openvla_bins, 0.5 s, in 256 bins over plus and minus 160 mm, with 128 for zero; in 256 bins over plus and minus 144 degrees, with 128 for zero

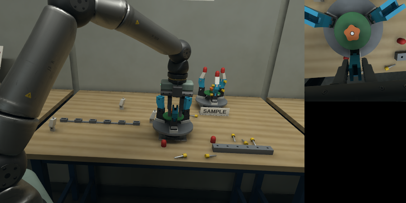R 83 42 826, -3 93 37, 100 4 -3, 28. Base. Camera 465, 3 -93 -37

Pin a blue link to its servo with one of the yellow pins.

131 93 113 128 129 128 63 128 128 128
